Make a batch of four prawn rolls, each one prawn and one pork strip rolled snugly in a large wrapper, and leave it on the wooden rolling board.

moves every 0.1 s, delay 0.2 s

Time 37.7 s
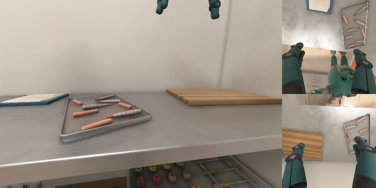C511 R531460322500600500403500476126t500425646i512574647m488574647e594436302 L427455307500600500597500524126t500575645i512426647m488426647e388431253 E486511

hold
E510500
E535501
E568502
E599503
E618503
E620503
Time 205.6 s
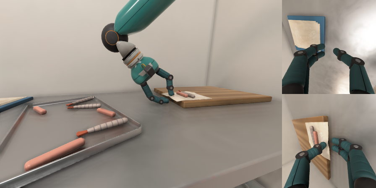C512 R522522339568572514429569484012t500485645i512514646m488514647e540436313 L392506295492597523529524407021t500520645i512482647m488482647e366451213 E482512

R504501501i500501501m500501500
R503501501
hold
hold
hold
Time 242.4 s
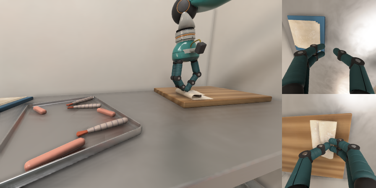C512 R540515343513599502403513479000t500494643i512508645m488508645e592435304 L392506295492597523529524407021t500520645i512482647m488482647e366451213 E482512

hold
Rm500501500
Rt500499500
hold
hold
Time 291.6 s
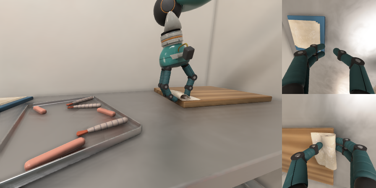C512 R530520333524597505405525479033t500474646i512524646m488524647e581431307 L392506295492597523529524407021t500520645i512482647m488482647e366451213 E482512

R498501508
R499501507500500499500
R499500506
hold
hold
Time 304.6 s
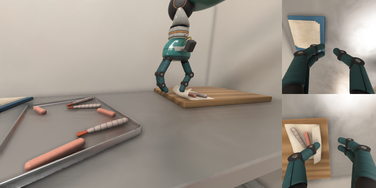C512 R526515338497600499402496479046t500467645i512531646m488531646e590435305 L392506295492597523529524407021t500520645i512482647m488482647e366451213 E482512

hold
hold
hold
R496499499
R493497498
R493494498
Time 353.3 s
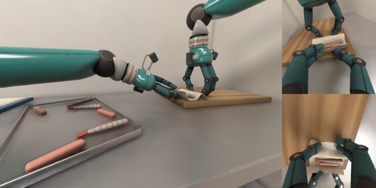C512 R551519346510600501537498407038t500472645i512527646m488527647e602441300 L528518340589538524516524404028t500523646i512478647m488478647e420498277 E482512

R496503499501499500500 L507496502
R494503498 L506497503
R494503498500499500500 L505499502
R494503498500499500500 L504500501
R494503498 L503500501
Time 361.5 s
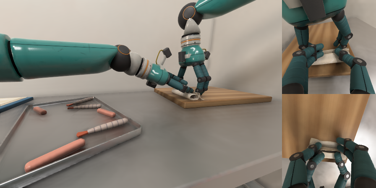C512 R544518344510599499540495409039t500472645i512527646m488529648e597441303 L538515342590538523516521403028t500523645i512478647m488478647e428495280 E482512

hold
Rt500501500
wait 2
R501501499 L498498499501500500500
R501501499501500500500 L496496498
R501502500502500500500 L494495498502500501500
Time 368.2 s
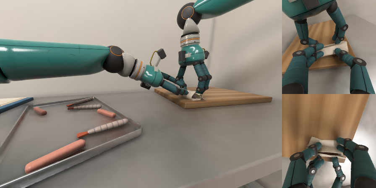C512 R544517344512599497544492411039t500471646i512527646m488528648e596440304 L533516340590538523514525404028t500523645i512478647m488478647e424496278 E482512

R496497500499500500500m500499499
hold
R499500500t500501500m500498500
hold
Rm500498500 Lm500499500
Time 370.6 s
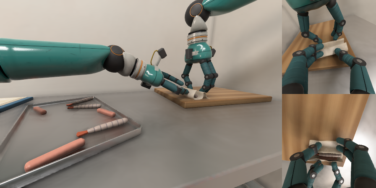C512 R550516346510600501543497410038t500472646i512527646m488527647e602440300 L533516341590538523514525404028t500523646i512478647m488478647e424496279 E482512

hold
R500500500
hold
hold
hold
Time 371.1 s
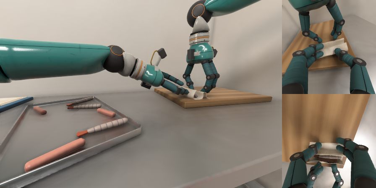C512 R551516346510600501543497410038t500472646i512527646m488527647e602441300 L533516341590538523514525404028t500523646i512478647m488478647e424496279 E482512

hold
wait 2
R500500500501499500500
R500501500501498500500 L500499500500499500500
R500502500501497500500 L501497500
R500503500501497500500 L501497500500498500500
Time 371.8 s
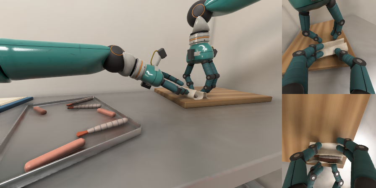C512 R551516346510600502544497410038t500472646i512527646m488527647e602441300 L533516341590538523514525404028t500523646i512478647m488478647e424496279 E482512

R499503500500497500500 L502498500
R499503500500497500500 L503499501500499500500
R499503500 L503500502
R499503500500498500500 L502501501
L502501500
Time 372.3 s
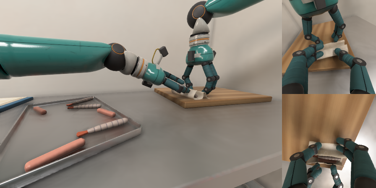C512 R551518346510599503549498413038t500472646i512527646m488527647e602441300 L534515341589538526517525405028t500523646i512478647m488478647e424494279 E482512

R500502500 L502502500
L502502501
hold
hold
L500501500500499500500
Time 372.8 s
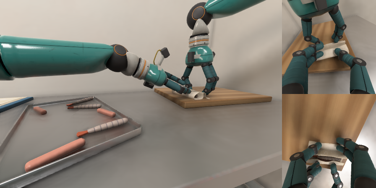C512 R551518346510599503550498414038t500472646i512527646m488527647e602441300 L535515341589538525517525405028t500523646i512478647m488478647e425495280 E482512

hold
hold
Rt500500499 Lt500499500
hold
hold
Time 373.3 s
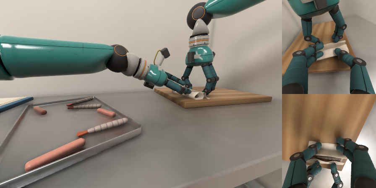C512 R551518346510599503550498414038t500472646i512527646m488527647e602441300 L535515341589538526518525405028t500523646i512478647m488478647e425494279 E482512

hold
hold
Rt500500501
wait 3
Lt500501500
R500501500
R500498500
R500497500
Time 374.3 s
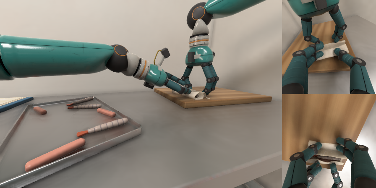C512 R551518346510599503550498414038t500472646i512527646m488527646e602441300 L535515341589538526518525405028t500523646i512478647m488478647e425494279 E482512

hold
hold
hold
R501500500501503501500t500493500i500508500m500507500
R501500499501505501500t500490500i500510500m500510500
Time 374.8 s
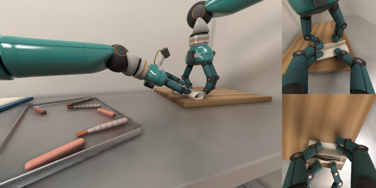C512 R551518346510599503550498414038t500472646i512527646m488527647e602441300 L535515341589538526518525405028t500523645i512478647m488478647e425494279 E482512

hold
hold
L500500500
hold
hold
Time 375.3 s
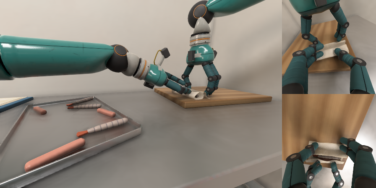C512 R551518346509600504546499411057t500462646i512536646m488537647e603441299 L535515341589538526518525405028t500523645i512478647m488478647e425494279 E482512

R500501500
R500502500
R499503500500499500500 Lt500499500
R498503500
R496502499
R495502499
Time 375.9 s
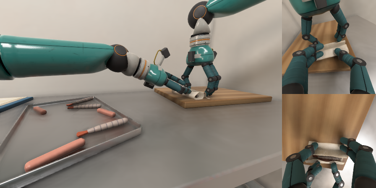C512 R551518346509600504547499412057t500462646i512536646m488537647e603441300 L535515341589538526518525405028t500523645i512478647m488478647e425494279 E482512

R494502499
R494502499 Lt500501500
R495502499
R496502499
R496502499m500499500 L501499500
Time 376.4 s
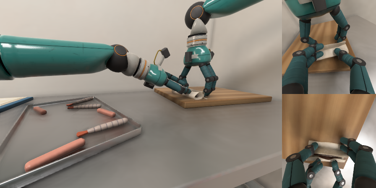C512 R548518345509600504547499412058t500462646i512536646m488538646e601441301 L535515341589538526518525405028t500523645i512478647m488478647e425494279 E482512

L502499500499499500500
L503499500499497499500
Rm500499501 L503499501498497499500
L503500501497497500500
L504500501497496500500
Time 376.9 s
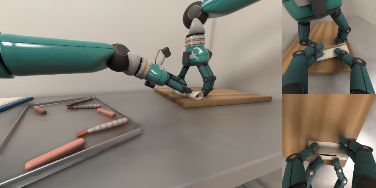C512 R547519345509600504547499412058t500462646i512536646m488537646e600441301 L536515341588538528520523405028t500523645i512478647m488478647e425493280 E482512

R499502500 L504501501497497499500
Re498497500 L503502501e503495501
R500502500 L502503500499499500500
Rm500498500 L501503500m500501500
L501502500499500500500
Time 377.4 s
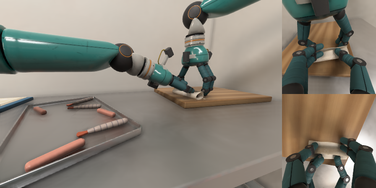C512 R546518345509600503547499412058t500462646i512536646m488537647e600440301 L538515342587538530525519405028t500523645i512478647m488478647e426489281 E482512

hold
hold
hold
hold
hold
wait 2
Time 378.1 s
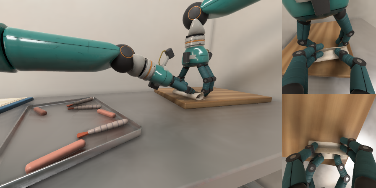C512 R547519345509600503547499412057t500462646i512536646m488537647e600441301 L538516342587538530525518405028t500523645i512478647m488477647e426490281 E482512

hold
Rm500499500 Lm500502500
hold
hold
hold
Lt500500501
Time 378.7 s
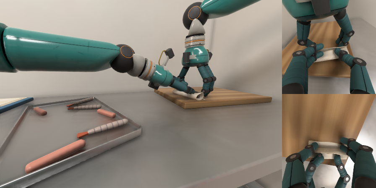C512 R547519345509600503547499412058t500462646i512536646m488537646e600441301 L538516342587538530525518405028t500523645i512478647m488478647e426490281 E482512

hold
R499501500
R499500500500500500500
R499499500m500499501 L501502501
R498498500499499499500 Lt500501500
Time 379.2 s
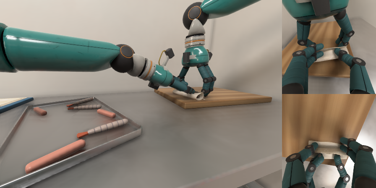C512 R546519345509600503547499412057t500462646i512536646m488537646e600441302 L538516342587538530525518405027t500522646i512478647m488478647e426490281 E482512

R498497500498499499500
R498496500498499499500m500499500 L501501500
R498497500498499499500
R498497500497499499500 L501501501
R498498500m500499499 L501501500t500501500
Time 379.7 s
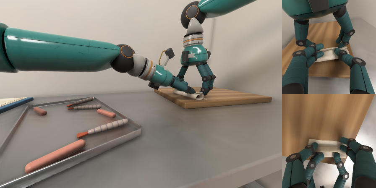C512 R546518345511599501549496413057t500462646i512536646m488537647e598440302 L539516342587538530525518405027t500523646i512478647m488478647e427490281 E482512

R497499500498500500500 L501501499500501500500
R497499500
R498499500499500500500
Lt500502500
Lm500500499
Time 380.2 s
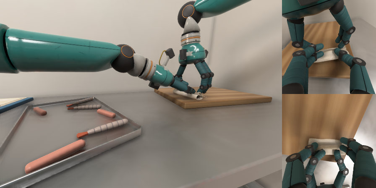C512 R545517345511599497549492413057t500462646i512536646m488536647e596440304 L539516342587539529524518405027t500522645i512478647m488479647e427490281 E482512

Rm500500499
hold
Rt500499499
Rm500500501 Lm500499501
R500500500 Lt500502501
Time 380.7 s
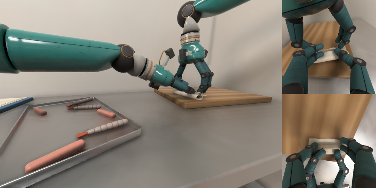C512 R544516345511599497550492414057t500462646i512536646m488537646e596440304 L539516342587539529524518405027t500523645i512478647m488479646e427491281 E482512

hold
hold
hold
Rt500500501
Rm500499500
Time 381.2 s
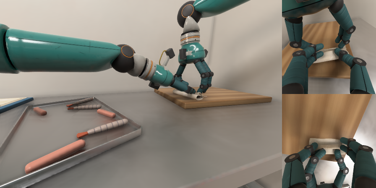C512 R544516345511599497550492414058t500462645i512536646m488538647e596440304 L539516342587538529524518405028t500523645i512478647m488478647e427491281 E482512

hold
hold
hold
Rm500498500
hold
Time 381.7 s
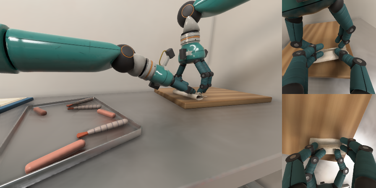C512 R544516345511599497550492414058t500462646i512536646m488538647e596440304 L539516342588538529524518405028t500523645i512478647m488478647e427491281 E482512

R499501500499499499500
R499501500498498499500
R498501500498498499500 Lm500501500
R497501500499498500500
R497501500499497500500 L500500501501500500500
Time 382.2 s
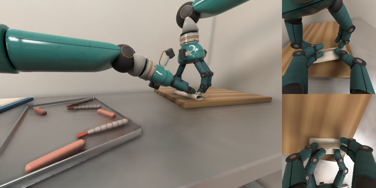C512 R544516345513599495551489415058t500462646i512536646m488537647e595440304 L539516342588538529524518405028t500523645i512478647m488478647e427491281 E482512

R497501500498497499500 L500498501
Rm500498499 L499496500502500501500
L498493500504499501500
L496494499504499501500m500499500
Rm500500501 L494498498503499501500t500501500
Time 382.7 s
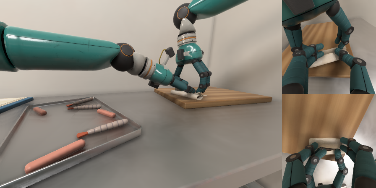C512 R543517344514599494554487417057t500462646i512536646m488536646e593440305 L538514342587538531524521405028t500524646i512478647m488479647e426488281 E482512

R500500500m500501501 L493501498502498500500t500499500
L493501498
Rm500501500 L493502498501499501500
L493502498501499501500
L493503498500499500500
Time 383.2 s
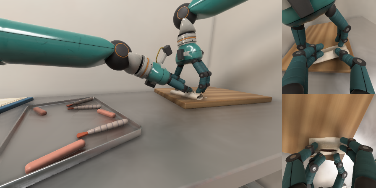C512 R543517344514599494554487417057t500462646i512536646m488536647e593440305 L535514341586538535527525407028t500524646i512478647m488478647e421486281 E482512

L494505499
L496507500500499500500
L499508500
L500507500
L499506500
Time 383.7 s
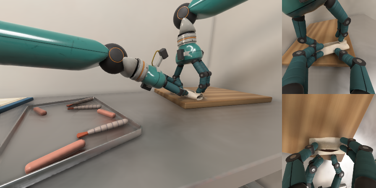C512 R543517344514599494554487417057t500462646i512536646m488537647e594440305 L532517340585538536528525407028t500523646i512478647m488478647e419486280 E482512

hold
L500501501
hold
hold
hold
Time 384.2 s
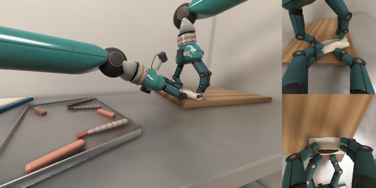C512 R543517344514599494554487417057t500462646i512536646m488537647e594440305 L532519340585538536528525407028t500523646i512478647m488478647e419488279 E482512

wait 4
L500500499501500501500t500497500i500502500m500501500
L500500499503501501500t500494500i500506500m500505500
L500499500505503502500
L499499500506504502500t500494500i500506500m500505500
L500499499505503502500m500505500
L500500499504502502500t500490497i500507498m500507498
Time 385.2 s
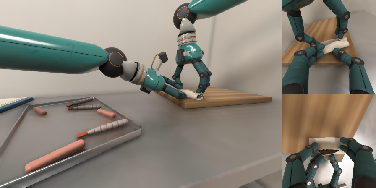C512 R543517344514599494554487417057t500462646i512536646m488537647e593440305 L532519340585538536526530408020t500519646i512482647m488481647e419487279 E482512

Lt500482492i500514495m500514495
hold
Lt500493497i500506498m500506498
Lt500512505i500492503m500493503
hold
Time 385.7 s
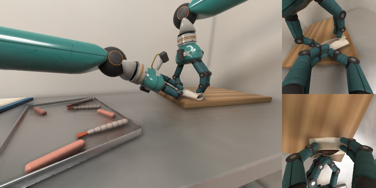C512 R543517344514599494554487417057t500462646i512536646m488537647e593440305 L532518340585538535522536409000t500503640i512494644m488493643e419488279 E482512

Lt500511504
hold
Lm500498501
Lt500502501i500499500m500498501
L500500500501500501500m500498501
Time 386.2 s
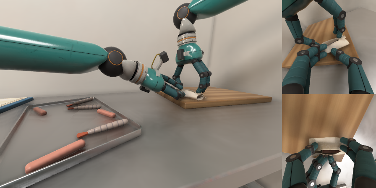C512 R543517344514599494554487417057t500462646i512536646m488537647e593440305 L532518340585538535522536409010t500514645i512487647m488487646e419488279 E482512

L500500499504501502500m500498501
L501499499507501504500
L501500499509501505500m500499500
L501500499511501506500t500499500m500501500
L500501500512501507500m500501500
